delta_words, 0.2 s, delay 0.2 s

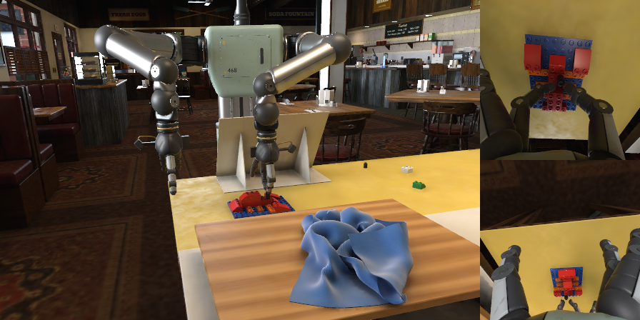R -210 328 996, 0 100 0, -21 0 98, 126, tips 0 -76 145, 23 102 129, 0 73 147, -23 102 129. L 74 377 1061, 0 100 0, 21 0 -98, 14, tips 0 17 145, 23 -103 129, 0 -15 146, -23 -102 129. Base. Camera 450, -1 26 97, 100 3 0

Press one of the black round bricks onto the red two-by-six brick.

R right 0 tipaway 0t500501500i500500500m500500500r500500500 L right 0 close 12t500492500i500500500m500506500r500500500 B500500500
